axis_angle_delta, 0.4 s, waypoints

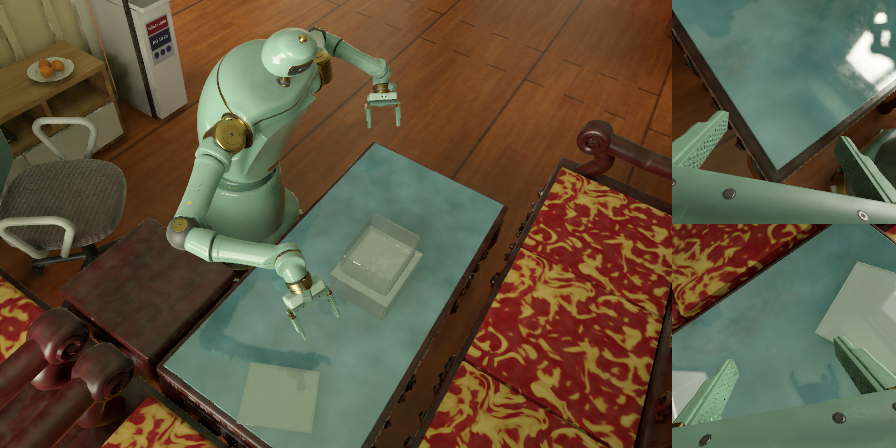R 692 -467 156, 62 -13 -78, -34 -94 -11, 99. L 390 432 117, 49 -50 -71, -71 -70 0, 110. Camera 996 -1026 1354, -30 56 -77, 83 55 8

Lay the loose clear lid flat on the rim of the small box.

right position: 0.1 -9.2 -3.6; rotation: -0.10 0.20 -0.97 12.2; gripper: 10.3
left position: 0.0 0.0 0.0; rotation: -0.66 -0.57 -0.48 0.1
